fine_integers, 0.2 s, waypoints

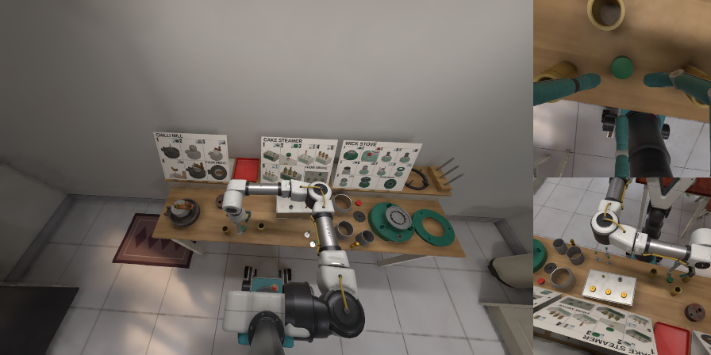R 374 159 105, 0 0 -100, -35 -94 0, 54, tips 0 -33 200, 29 17 199, -28 16 199. Base. Camera 74 1 1075, 54 3 -84, 5 -100 0
37366,15913,10469,30908,-5525,-53,5358,0,-3342,19966,2881,1672,19948,-2849,1633,19948,0,0,0

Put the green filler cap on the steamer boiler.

37505,15975,9893,30909,-5527,-53,4677,0,-2842,19866,2331,1372,19848,-2299,1333,19848,1,23,2
